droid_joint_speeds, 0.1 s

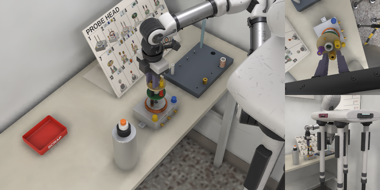R joints 58 111 -82 128 -68 83 166, 598 65 188, 0 0 -100, -100 9 0, 22. Torso joints 686. Base. Camera -97 766 1258, 48 -45 -76, -70 -72 -1

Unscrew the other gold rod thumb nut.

[0.00, 0.00, 0.00, 0.00, 0.00, 0.00, 0.00, 0.90, 0.000, 0.000, 0.000, 0.00]
